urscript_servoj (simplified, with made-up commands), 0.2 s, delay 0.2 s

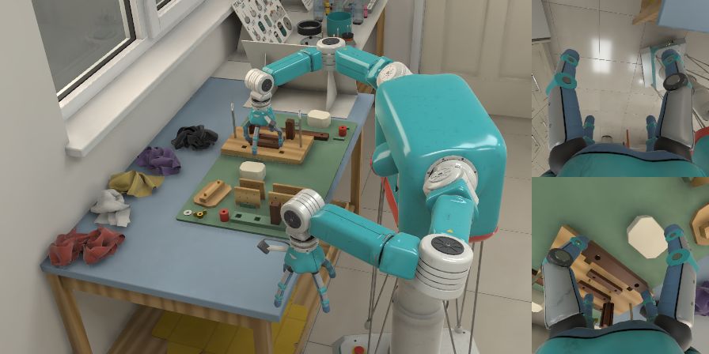R joints 55 76 -51 103 87 -90 63, 448 -394 120, 0 -1 -100, 91 -42 0, 100, tips 0 -59 123, 76 0 122, 0 55 123, -75 0 122. L joints 66 92 -53 117 -77 92 -18, 384 397 219, 0 0 -100, 51 -86 0, 126, tips 0 73 123, 73 0 123, 0 -73 123, -73 0 123. Torso joints 408. Base. Camera 460 1419 1224, -1 -82 -57, -100 5 -6
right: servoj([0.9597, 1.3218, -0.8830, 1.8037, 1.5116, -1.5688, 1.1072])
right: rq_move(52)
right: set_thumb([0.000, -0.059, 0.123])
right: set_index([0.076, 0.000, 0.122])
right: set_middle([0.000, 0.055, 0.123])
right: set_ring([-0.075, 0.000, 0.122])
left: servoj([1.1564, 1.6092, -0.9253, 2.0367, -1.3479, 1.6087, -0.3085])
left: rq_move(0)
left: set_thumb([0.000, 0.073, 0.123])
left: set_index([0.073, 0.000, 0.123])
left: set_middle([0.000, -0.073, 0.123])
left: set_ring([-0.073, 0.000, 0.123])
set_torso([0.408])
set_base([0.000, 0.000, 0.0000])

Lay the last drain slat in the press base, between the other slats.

right: servoj([0.8761, 1.4424, -0.8485, 1.7222, 1.5492, -1.5077, 0.9203])
right: rq_move(81)
right: set_thumb([0.000, -0.042, 0.124])
right: set_index([0.075, 0.000, 0.122])
right: set_middle([0.000, 0.032, 0.122])
set_base([0.000, 0.000, -0.0005])
